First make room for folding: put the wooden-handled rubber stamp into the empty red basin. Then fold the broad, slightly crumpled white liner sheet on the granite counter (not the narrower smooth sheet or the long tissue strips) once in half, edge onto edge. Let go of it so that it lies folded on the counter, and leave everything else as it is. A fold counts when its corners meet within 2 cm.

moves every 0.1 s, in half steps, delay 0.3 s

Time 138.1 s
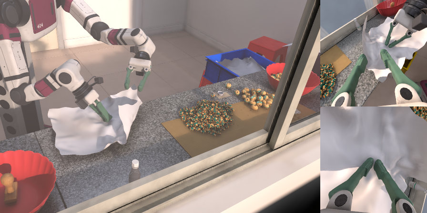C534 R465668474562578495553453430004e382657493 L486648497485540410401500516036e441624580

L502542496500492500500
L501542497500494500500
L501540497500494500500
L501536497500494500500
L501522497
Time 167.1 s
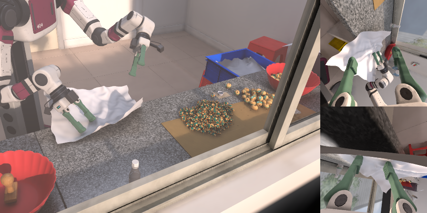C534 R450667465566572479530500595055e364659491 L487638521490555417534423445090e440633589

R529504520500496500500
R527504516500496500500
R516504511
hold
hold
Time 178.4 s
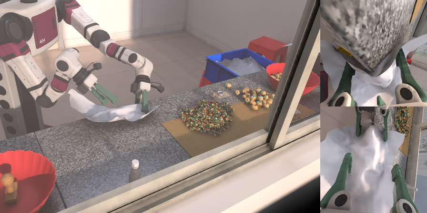C534 R464662491573568491544444430100e394674515 L493679500499563423536428441100e443630574

R491532477493506507500
R496528474492508510500
R498522473490510511500
R499518475490510511500
R500516477493510511500
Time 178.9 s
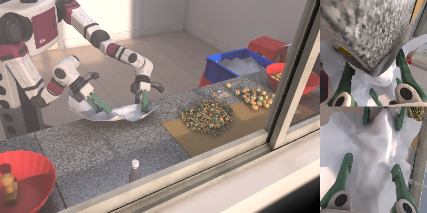C534 R460671487568572484544443430100e388677516 L493679500499564423536428441100e443630574

R501512478495508510500
R501510478494508509500
R500508481495506508500
R502506487498504504500
hold
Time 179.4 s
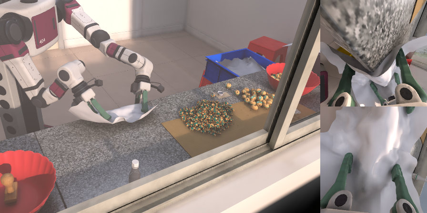C534 R460675481559577474544443431100e390676515 L493679500499563423536428441100e443630574

hold
hold
hold
hold
hold
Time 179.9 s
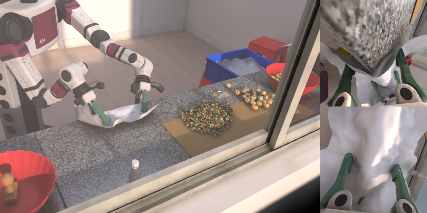C534 R460676479556577471543442431100e390676515 L493679500499563423536428441100e443630574

hold
hold
hold
R491500494
R483500487498500501500 L498508501
R479502485
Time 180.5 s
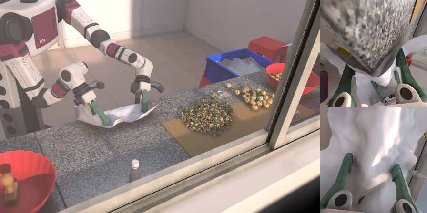C534 R460676479556577471543442431100e390676515 L493679500499563423536428441100e443630574

R481502484
R481502484500500500500
R479502485499500498500
R479504485497500499500
R480502482496500500500
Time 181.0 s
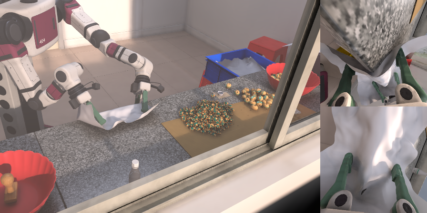C534 R454675475556577470543442431100e385677510 L493679499499563423536428441100e443630574

R477504481496502500500
R477504481496502500500
R476506480494502501500
R473508479494502501500
R474508481494502501500
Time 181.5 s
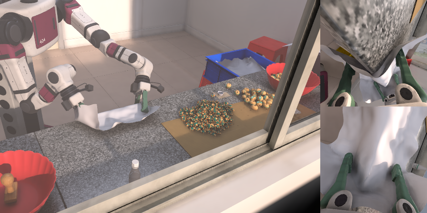C534 R449675472557576468542439433100e380678507 L493679499499563422536428441100e443630574

R478506483494502501500
R484506486
R494506490498500501500
R497506492
hold
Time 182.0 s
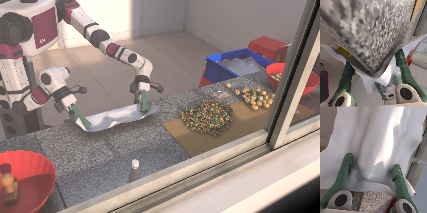C534 R443676469557573463540436435100e373679505 L492679499498563422535428440100e443630574

hold
hold
hold
R501504497
hold
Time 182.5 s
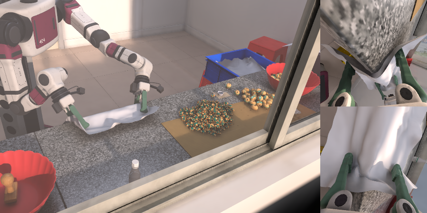C534 R442676468557573463540436435100e372679505 L492679499498563423535428440100e443630574

L502508503
hold
hold
hold
R494500494499502503500
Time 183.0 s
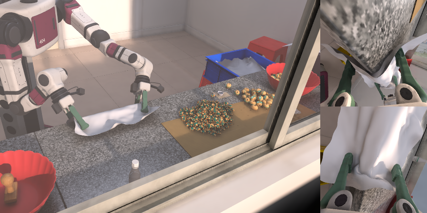C534 R442676468557573463541436435100e371679505 L493679499499563423536428441100e443630574

R486500492498504504500
R482502490495504503500
R484506489494504501500
R488512489494504501500
R493516488493502500500
R494516487494502499500
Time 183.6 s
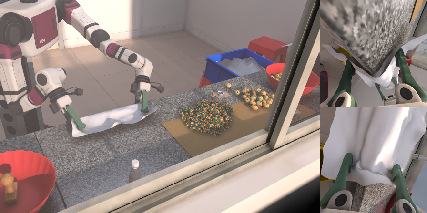C534 R439676466555573459540434436100e369679505 L493679499499563423536428441100e443630574

R499512491496502498500 L500508504
R501510494
hold
R501504497500500500500
hold
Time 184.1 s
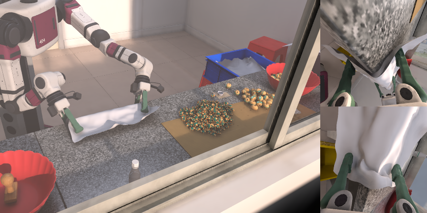C534 R438679464555570456539431439100e366680507 L493679499499563423536428441100e443630574

R502504499 L499508503
R502504499501500502495 L499508503502500503495
L499508503503500505500
R502504499500500500490 L499508503504498507490
L498508504501498506500e499510503
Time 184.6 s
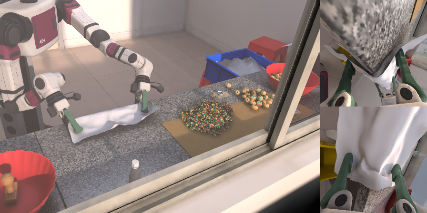C534 R437679464556570455539431439100e365680508 L493679499499563423536428441100e443629574

R501502502501500497490 L497506507500500504490e495534510
R499504506501498497490 L495506508500502504490e493534511
R498506504501498497490 L495510508500502504490
R498508504501498497500 L495510508500502504500
R498510504502498499494 L495512508500502504490
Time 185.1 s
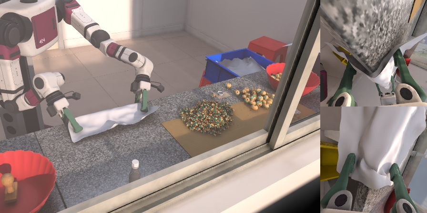C534 R437678464558568455537428441086e364680509 L493678500498562422537428442088e443632575

R499508506502498499500 L496512509499500503500
R499510506502498499493 L496512509499500503490
R498510504501498497500 L495512508498502504500
R498510504501496497494 L495514508498502504494
R499510506501496497500 L495514508499502503500
